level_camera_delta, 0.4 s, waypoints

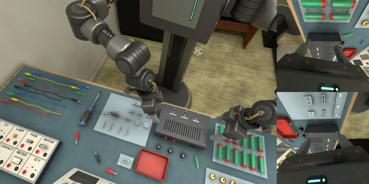R 69 612 285, 33 93 -13, 13 9 99, 84. L 299 614 208, -34 93 10, -49 -8 -87, 81. Base. Camera 719, -1 85 53, 100 2 0

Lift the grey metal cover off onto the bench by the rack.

R504499498487471501492 L495499502489529506501 B500500500
